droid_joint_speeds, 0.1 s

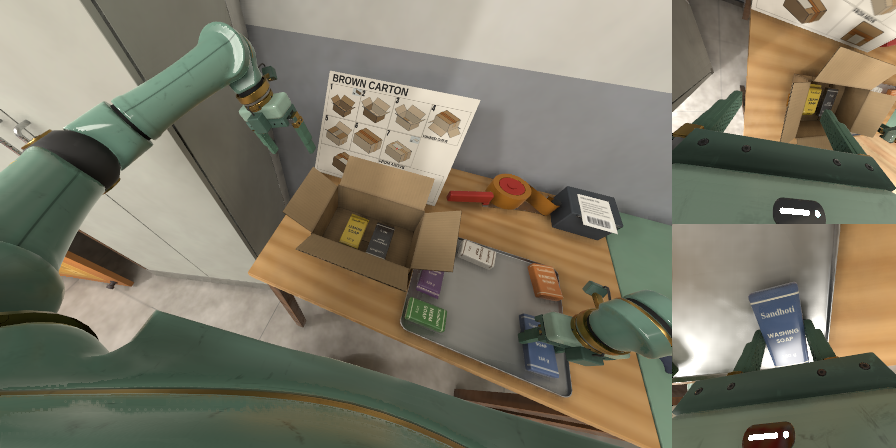R joints 77 81 -112 120 -135 67 32, 306 -394 24, 0 -1 -100, -4 -100 1, 53. L joints 73 44 -57 83 119 -106 -122, 562 239 216, 9 -36 -93, -18 -92 34, 110. Torso joints 339. Base. Camera 134 17 583, 54 14 -83, 25 -97 0

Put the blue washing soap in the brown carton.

[0.30, 0.35, 0.21, 0.38, 0.11, 0.55, -0.38, 0.63, -0.01, 0.02, 0.00, 0.02, 0.00, 0.00, 0.00, 0.00, 0.000, 0.000, 0.000, 0.00]
